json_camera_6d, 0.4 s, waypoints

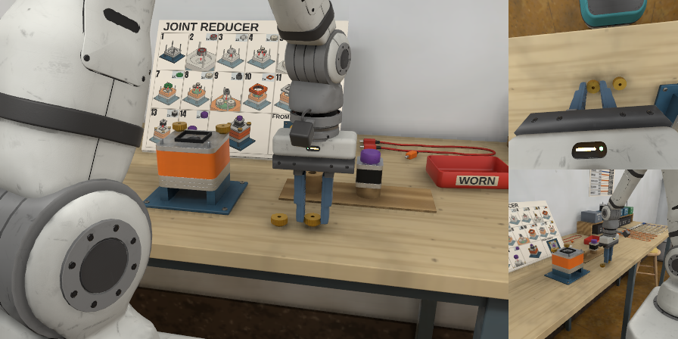R 85 64 707, 1 94 35, -97 -6 21, 24. Base. Camera 334, -1 -94 -35
{"arm": {"position": [0.085, 0.064, 0.707], "rotation": [-0.222, 0.340, -0.914, -0.975, -0.065, 0.213], "gripper": 0.024}, "base": [0.000, 0.000, 0.000]}

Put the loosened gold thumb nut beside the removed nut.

{"arm": {"position": [0.085, 0.068, 0.709], "rotation": [-0.222, 0.340, -0.914, -0.975, -0.065, 0.213], "gripper": 0.019}, "base": [0.000, 0.000, 0.000]}
